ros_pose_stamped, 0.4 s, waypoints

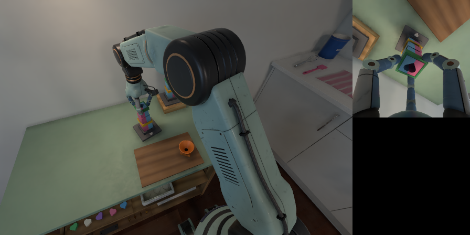R 548 150 185, 0 0 -100, -23 97 0, 55, tips 0 -33 146, 33 17 146, -32 18 146. Base. Camera 44 180 667, 60 -25 -76, -38 -92 0
pose: {position: {x: 0.5481, y: 0.1495, z: 0.1853}, orientation: {x: -0.115, y: 0.993, z: 0.001, w: 0.002}}
gripper: {position: 0.0552}
thumb: {thumb_x: 0.0000, thumb_y: -0.0332, thumb_z: 0.1459}
index: {index_x: 0.0325, index_y: 0.0168, index_z: 0.1463}
middle: {middle_x: -0.0324, middle_y: 0.0178, middle_z: 0.1465}
base: {forward: 0.0000, left: 0.0000, turn_left: 0.000}

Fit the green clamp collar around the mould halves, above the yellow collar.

pose: {position: {x: 0.5480, y: 0.1497, z: 0.1501}, orientation: {x: -0.115, y: 0.993, z: 0.001, w: 0.002}}
gripper: {position: 0.0407}
thumb: {thumb_x: 0.0000, thumb_y: -0.0308, thumb_z: 0.1453}
index: {index_x: 0.0225, index_y: 0.0158, index_z: 0.1443}
middle: {middle_x: -0.0226, middle_y: 0.0155, middle_z: 0.1445}
base: {forward: -0.0002, left: -0.0002, turn_left: 0.000}
